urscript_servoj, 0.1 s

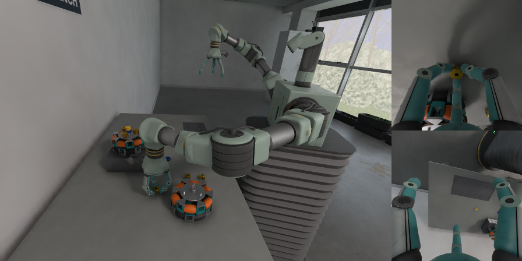R joints 142 53 -117 80 -119 142 59, 450 -411 365, 0 0 -100, 0 100 0, 142, tips 0 -82 147, 71 41 147, -71 41 147. L joints 88 52 -97 87 -120 97 -47, 533 351 21, 0 0 -100, 60 -80 0, 19, tips 0 17 146, 16 -9 146, -15 -9 146. Torso joints 339. Base. Camera 314 865 513, 15 -90 -41, -98 -20 7
servoj([2.4752, 0.9257, -2.0494, 1.4032, -2.0856, 2.4860, 1.0274]) # right
rq_move(0) # right
set_thumb([0.000, -0.082, 0.147]) # right
set_index([0.071, 0.041, 0.147]) # right
set_middle([-0.071, 0.041, 0.147]) # right
servoj([1.5401, 0.9089, -1.6961, 1.5245, -2.0993, 1.6999, -0.8261]) # left
rq_move(220) # left
set_thumb([0.000, 0.017, 0.146]) # left
set_index([0.016, -0.009, 0.146]) # left
set_middle([-0.015, -0.009, 0.146]) # left
set_torso([0.339])
set_base([0.000, 0.000, 0.0000])

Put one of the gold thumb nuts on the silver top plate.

servoj([2.4761, 0.9264, -2.0494, 1.4046, -2.0858, 2.4864, 1.0280]) # right
servoj([1.5951, 0.9459, -1.6855, 1.5815, -2.1068, 1.7742, -0.7120]) # left
rq_move(246) # left
set_thumb([0.000, 0.009, 0.143]) # left
set_index([0.005, -0.001, 0.140]) # left
set_middle([-0.005, -0.003, 0.140]) # left
set_base([0.000, 0.000, 0.0004])
